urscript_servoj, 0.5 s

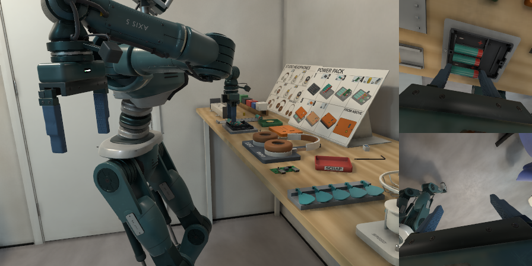R joints 88 18 72 113 84 107 48, 164 -571 1075, 0 0 -100, 0 -100 0, 110. L joints 79 108 -101 133 78 -72 51, 233 423 900, -1 0 -100, 43 -90 0, 64. Torso joints 419. Base. Camera 499 -1011 1200, -28 93 -24, 96 27 -4
servoj([1.5390, 0.3196, 1.2623, 1.9675, 1.4731, 1.8760, 0.8444]) # right
rq_move(0) # right
servoj([1.3756, 1.8909, -1.7639, 2.3158, 1.3573, -1.2610, 0.8936]) # left
rq_move(107) # left
set_torso([0.419])
set_base([0.000, 0.000, 0.0000])

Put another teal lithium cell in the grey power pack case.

servoj([1.3746, 1.8864, -1.7630, 2.3068, 1.3602, -1.2584, 0.8967]) # left
rq_move(130) # left
set_base([0.000, 0.000, -0.0001])
